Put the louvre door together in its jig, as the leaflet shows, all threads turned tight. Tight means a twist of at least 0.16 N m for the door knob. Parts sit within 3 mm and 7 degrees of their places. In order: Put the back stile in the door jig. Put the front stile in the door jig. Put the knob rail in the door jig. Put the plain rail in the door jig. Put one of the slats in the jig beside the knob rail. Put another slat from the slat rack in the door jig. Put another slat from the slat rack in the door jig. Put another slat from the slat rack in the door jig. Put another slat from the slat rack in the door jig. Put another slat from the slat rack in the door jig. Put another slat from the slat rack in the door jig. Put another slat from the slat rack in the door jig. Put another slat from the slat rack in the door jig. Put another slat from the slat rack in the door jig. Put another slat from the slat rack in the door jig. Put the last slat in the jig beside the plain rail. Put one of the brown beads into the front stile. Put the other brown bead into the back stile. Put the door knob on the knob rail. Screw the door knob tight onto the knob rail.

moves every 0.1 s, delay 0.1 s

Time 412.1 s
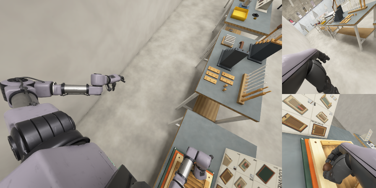C566 R604724192501600502510502400022t514527624i522564625m505565625r488543556l472541551e535652174 L450674346500600500433500426096t515512623i526395624m505394625r484394622l460398603e366593294

R500500500500542502500
R500500500500530502500t502512497i500494498m500495498
R501500500500514502500t500499500i500499500m500499500
Ri500501500m500501500
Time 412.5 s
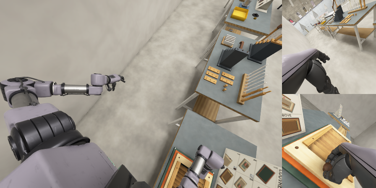C566 R604724191501600501450501413023t514528624i522565625m505565625r488543556l472541550e548648179 L450674346500600500433500426096t515512623i526395624m505394625r484394622l460398603e366593294

R500499500501498500500
R500499500501489500500t501500500i500501500m500501500
R500499500500476500500t500499500
R499500501500463500500t500495500i500505500m500504500
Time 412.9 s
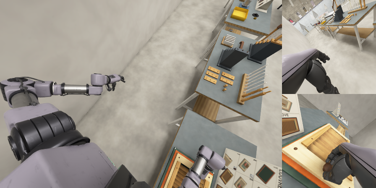C566 R604724191500600502453502412026t514525624i522566626m505567625r488543556l472541550e548649179 L450674346500600500433500426096t515512623i526395624m505394625r484394622l460398603e366593294

R499501501500455499500t500494500i501506500m500506500r500498505l500499504
R499501501500450499500t501496500r500499505l501497505
R499500501500449498500t501499500m500502500r500500506l501498506
R499500500500447498500r500499505l500499505
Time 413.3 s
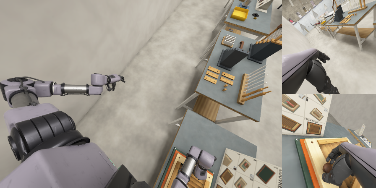C566 R604724192499600502514502401037t515520624i523572626m505573625r488541560l473539554e535652174 L450674346500600500433500426096t515512623i526395624m505394625r484394622l460398603e366592294

R498501499500448499500t500501500m500499500r500499505l500500504
R499500500500448499500
R499500500501448498500
R499500500501448498500
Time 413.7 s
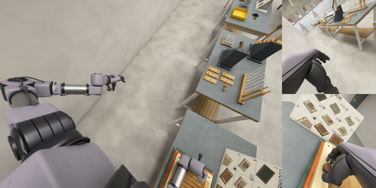C566 R604724192499600501580501440036t515521624i523572626m505573625r489540566l473538559e521652159 L450674346500600500433500426096t515512623i526395624m505394625r484394622l460398603e366592294

R499500499501448499500
R499499499501448499500
R499499499502450499500
R499500499502452500500
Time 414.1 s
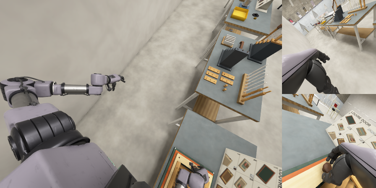C566 R604724192500600500599500513036t515521624i523572626m505572625r489540566l473538559e519646141 L450674346500600500433500426096t515512623i526395624m505394625r484394622l460398603e366592294

R501499499501455500500
R501499499501458499500
R500500500501458500500
R500500499500459500500
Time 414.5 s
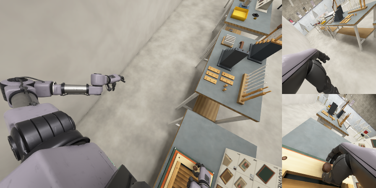C566 R604724191500600501569499573036t515521624i523572626m505572625r489540566l473538559e530639129 L450674346500600500433500426096t515512623i526395624m505394625r484394622l460398603e366592294

R501499500501457500500
R500499500501455501500
R500498500501453501500
R501498500501451501500
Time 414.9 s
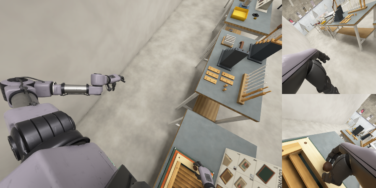C566 R603724191501600501512499599036t515521624i523572626m505572625r489540566l473538559e546634127 L450674346500600500433500426096t515512623i526395624m505394625r484394622l460398603e366593294

R501498500500449500500
R501499501500448500500
R500500501500448501500
R500499501499448501500
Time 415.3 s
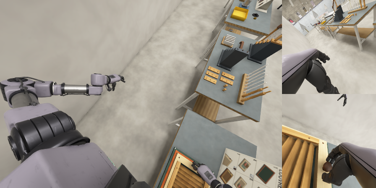C566 R604724191502600502441500581036t515521624i523572626m505572625r489540566l473538559e557637141 L450674346500600500433500426096t515512623i526395624m505394625r484394622l460398603e366593294

R500499500499450500500t500502500i500496500m500498500
R500499501499455500500t500505500i499493500m500494500
R500499501499466501500t500508500i499490499m500491500
R500499500499481501500t500510500i499494499m500490500
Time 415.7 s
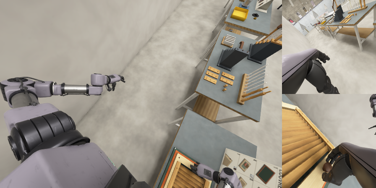C567 R605724190501600503402500522032t515523624i522569626m505570625r489540566l473538559e563641161 L452674346500600500433500426096t515512623i526395624m505394625r484394622l460398603e368592294

Rt500503500i500499500m500501500
Rt500505499i500496499m500498499
Rt501513496i499491498m500493497r500500497l500500498
R500500500t502521493i499486496m500488495
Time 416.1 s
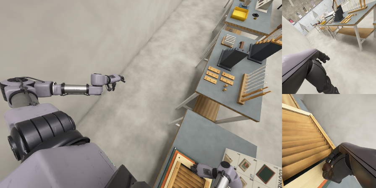C566 R604724191500600502400499505025t515527625i522567626m505567626r489540566l473538559e562642166 L450674346500600500433500426096t515512623i526395624m505394625r484394622l460398603e366593294

Rr500500497l500500497
R500500500499505500500t502522493i499486496m500488495r500500497
R500500500499518500500l500500498
R500500499500532500500t503522493r500500497l500500498
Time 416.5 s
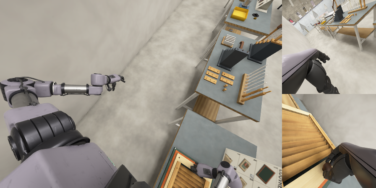C566 R604724191499600501400499508023t515528624i522565626m505566625r489541562l473538556e562641166 L450674346500600500433500426096t515512623i526395624m505394625r484394622l460398603e366593294

R500500499501543500500
R500501499501549500500r500501497l500501498
R501501499501551501500
R501501499501553501500r500501497l500501498
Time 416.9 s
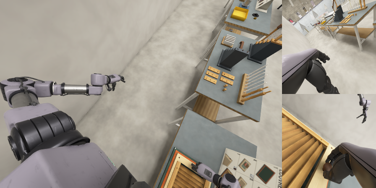C566 R604724191500600501421500561022t514528624i522565626m505566625r488541559l473538554e560639150 L450674346500600500433500426096t515512623i526395624m505394625r484394622l460398603e366592294

R500501499500552500500
R500501499500552500500
R500501499501551500500r500501499l500501498
R500501499501548500500
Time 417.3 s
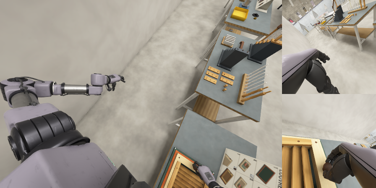C566 R603724191499600500488500599022t515528624i522565626m505566625r488542556l472539552e551634131 L450674346500600500433500426096t515512623i526395624m505394625r484394622l460398603e366592294

R500501499500544500500
R501501499500541499500
R500501499500541499500
R500501499500540499500
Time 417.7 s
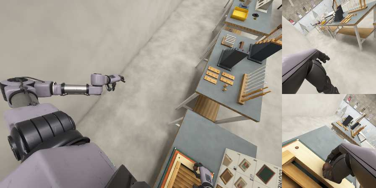C567 R604724191499600501553500585022t515528624i522565626m505565625r488543556l472540551e536636127 L451674346500600500433500426096t515512623i526395624m505394625r484394622l460398603e368592294

R500501499500541500500
R500501499499544500500
R500501499499548500500
R500501499499550500500
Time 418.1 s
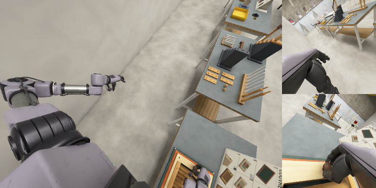C567 R604724191499600502592500539022t515528624i522565626m505565625r488543556l472540551e523643135 L452674346500600500433500426096t515512623i526395624m505394625r484394622l460398603e368592294

R500501499499551500500
R500501499499552500500
R500501499499553501500
R501501499499552501500
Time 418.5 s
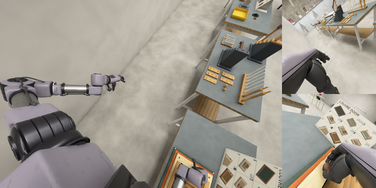C567 R604724191500600503594501465022t515528624i522565626m505565625r488543556l472540551e519650151 L452674346500600500433500426096t515512623i526395624m505394625r484394622l460398603e368592294

R500501499499552502500
R500501499499552502500m500490497
R500501500499552502500
R500501500499552502500
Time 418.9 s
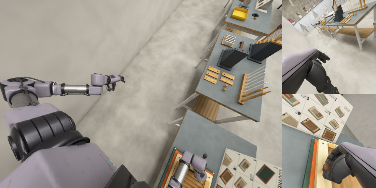C567 R605724191500600503542502409022t515527624i522564626m505564625r488543556l472540551e529653168 L452674346500600500433500426096t515512623i526395624m505394625r484394622l460398603e368592294

R500501499499552502500
R500501500500548502500
R500501500500540502500t503521494i499489497m500491497
R500501500500527502500t501510498i500495499m500496499
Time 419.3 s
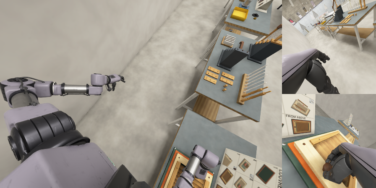C567 R605724190501600502468502405022t514527624i522564626m505565625r488543556l472540551e544650178 L452674346500600500433500426096t515512623i526395624m505394625r484394622l460398603e368592294

R500501500500512501500t500499500i500500499m500499500
R500501500501501500500i500501500m500500499
R500500500501497500500m500501500
R501500500501487500500t501500500i500501500
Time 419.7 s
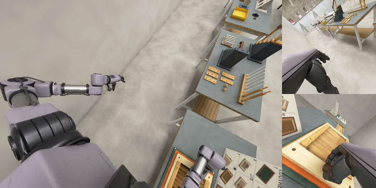C566 R604724191500600501447501415026t514525625i522565625m505566625r488543556l472540551e549648179 L450674346500600500433500426096t515512623i526395624m505394625r484394622l460398603e366593294

R500500500500473500500t500499500i500502500m500502500
R499500500500461500500t500495500i501506500m500505500r500499502l500499501
R499501500500454499500t501494500i501506500m500506500r500499505l500499504
R499501500500450498500t501496500m500504500r500497506l501497505
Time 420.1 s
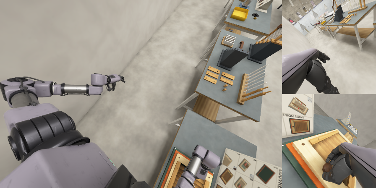C566 R604724191499600502481502402030t514523625i522568626m505568625r488542556l472540551e542651177 L450674346500600500433500426096t515512623i526395624m505394625r484394622l460398603e366592294

R499500500500447498500t501500500r500498506l501498506
R499500500500448499500r500499505l500499505
R499500500500448499500r500500504
R499500500501448498500
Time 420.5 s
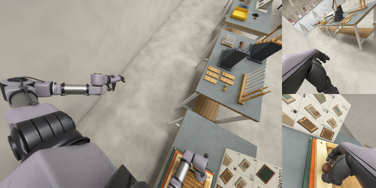C566 R604724191499600501554502416037t515520625i523572626m505572625r489540563l473537558e526653166 L450674346500600500433500426096t515512623i526395624m505394625r484394622l460398603e366592294

R500500500501448498500l500500501
R500500499501447499500
R500499499501449499500
R499499500501449499500
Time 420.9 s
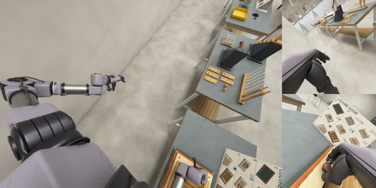C566 R604724191499600501598501478037t515521625i523572626m505572625r489540566l473537559e519649149 L450674346500600500433500426096t515512623i526395624m505394625r484394622l460398603e366592294

R499499500502449499500
R500499499502452499500
R501499499501457499500
R501499500501460500500
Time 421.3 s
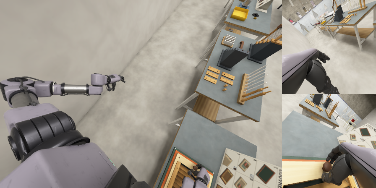C566 R603724191500600501587500550037t515521625i523572626m505572625r489540566l473537559e524642133 L450674346500600500433500426096t515512623i526395624m505394625r484394622l460398603e366592294

R501500500501460500500
R501499499501460500500
R500499500500459500500
R501499500500455500500
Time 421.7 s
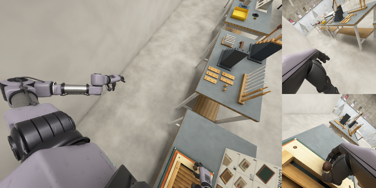C566 R603725191500600501544499590037t515521625i523572626m505572625r489540566l473537559e537636127 L450674346500600500433500426096t515512623i526395624m505394625r484394622l460398603e366592294

R501498501501453501500
R501498501501450501500
R501498501501448501500
R501499501501447501500
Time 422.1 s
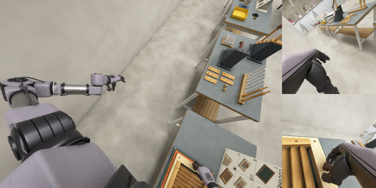C566 R604725190501600501477500597037t515521625i523572626m505572625r489540566l473537559e552634132 L450674346500600500433500426096t515512623i526395624m505394625r484394622l460398603e366593294

R501499501500448500500
R500499501499448500500
R500499501499450500500t500503500i500497500m500497500
R500499501499456500500t500507500i499494500m500494500
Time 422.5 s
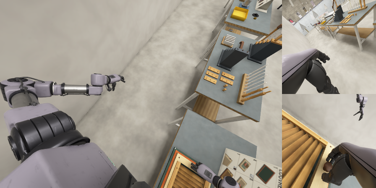C566 R604724191501600502415500552037t515521625i523572626m505572625r489540566l473537559e561639152 L450674346500600500433500426096t515512623i526395624m505394625r484394622l460398603e366593294

R500499501498466501500t500510500i499491500m500491500
R500499501498481501500t500505500i499494500m500495500
R501499501499494500500t499500500i499494500m500501500
Rt500507498i500496499m500496498
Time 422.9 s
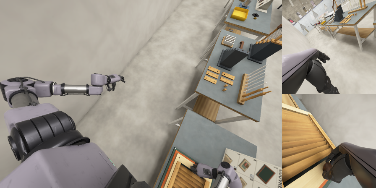C566 R604724191500600502400499506025t515527625i522566626m505567626r489540566l473537559e562642167 L450674346500600500433500426096t515512623i526395624m505394625r484394622l460398603e366593294

Rt501516495i499492497m500491496r500500498l500500498
Rt502522493i499489496m500488495r500500497
Rt502520494i499490497m500489496l500500497
Ri499489497m500489496r500500497
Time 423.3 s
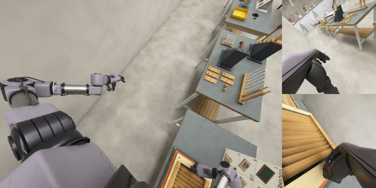C566 R604724191500600502400500505023t515529624i522565625m505567625r489540564l473537558e562642167 L450674346500600500433500426096t515512623i526395624m505394625r484394622l460398603e366593294

Rt502520494r500500497l500500498
Rt502521493l500500498
Rm500488496r500500497l500500498
Ri499488496l500500498
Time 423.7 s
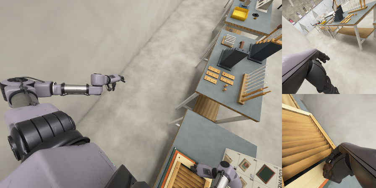C566 R604724191500600502400500505022t515529624i522565626m505566625r489540560l473537555e562642167 L450674346500600500433500426096t515512623i526395624m505394625r484394622l460398603e366593294

Rt502522493r500501497l500501498
Rl500501498
Rl500501498
R500499500500511500500r500501499
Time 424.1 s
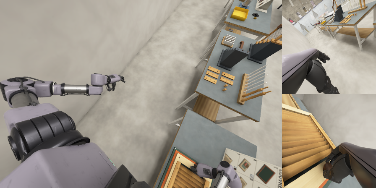C566 R604724191500600502400500505022t515529624i522565625m505566626r488541557l473538553e562642167 L450674346500600500433500426096t515512623i526395624m505394625r484394622l460398603e366593294

R500499500500526500500
R500500500500538501500r500501499l500501499
R500500500501547501500
R500500500501551500500
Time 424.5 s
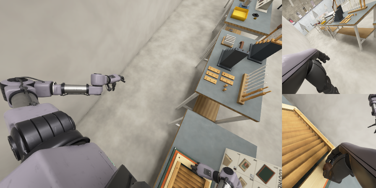C566 R604724191500600501408499538022t515529624i522565625m505566626r488542556l473539551e562640158 L450674346500600500433500426096t515512623i526395624m505394625r484394622l460398603e366592294

R500500501501552500500
R500500501501552501500
R500500501501553501500
R501500501501552500500
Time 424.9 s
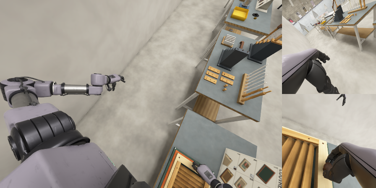C566 R603724191500600501459499591022t515529624i522565625m505566626r488542556l472540551e555635137 L450674346500600500433500426096t515512623i526395624m505394625r484394622l460398603e366592294

R501501501500549500500
R501501500500546500500
R501500500501543499500
R501500500501541499500
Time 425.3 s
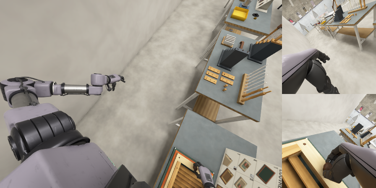C566 R603724191498600501532500595022t515529624i522565625m505566625r488542556l472540551e542635127 L450674346500600500433500426096t515512623i526395624m505394625r484394622l460398603e366592294

R501500501500540499500
R501500501500540500500
R501500500500542500500
R502500500499545500500
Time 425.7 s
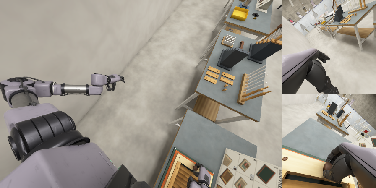C566 R603724192499600502580500560022t515529624i522565625m505566625r488542556l472540551e526641132 L450674346500600500433500426096t515512623i526395624m505394625r484394622l460398603e366593294

R502500500499549500500
R502500500499551500500
R502500500499552500500
R502500499499552500500
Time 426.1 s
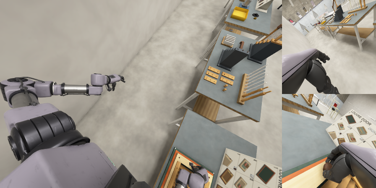C566 R604724192499600502600501493022t515528624i522565625m505566625r488542556l472540551e519648145 L450674346500600500433500426096t515512623i526395624m505394625r484394622l460398603e366593294

R501500499500551501500
R501500499500552501500
R501500499499553501500
R501500499499552502500
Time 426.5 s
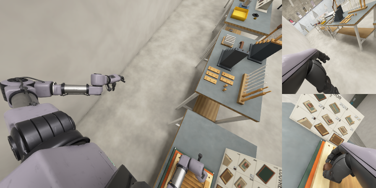C566 R604724192500600503566502425022t515528624i522565625m505566625r488542556l472540551e523653163 L450674346500600500433500426096t515512623i526395624m505394625r484394622l460398603e366593294

R501501499500552502500t503523492r500501500l500501500
R501500499500551502500
R500500499500550502500
R500500499500544502500
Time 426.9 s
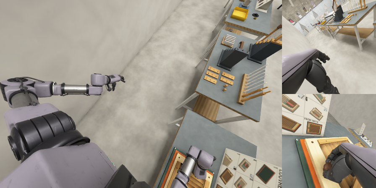C566 R604724192501600502494502400022t515528624i522565625m505566625r488543556l472540551e538651176 L450674346500600500433500426096t515512623i526395624m505394625r484394622l460398603e366593294

R500500499500535502500t502515496i499493498m500492497
R500500499500518502500t500504499i500498499m500498499
Rt500499500i500501500m500501500
R500499500501499501500
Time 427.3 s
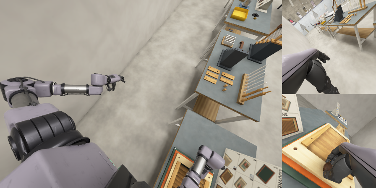C566 R604724191500600501448501415023t515528625i522565625m505566625r488543556l472540551e549648180 L450674346500600500433500426096t515512623i526395624m505394625r484394622l460398603e366593294

R500498500501493500500i500501500m500501500
R500499500500480500500t500499500i500501500m500501500
R499500501500467499500t500497500i500504500m500504500
R499501501500457499500t500494500i501506500m500506500r500498504l500499503
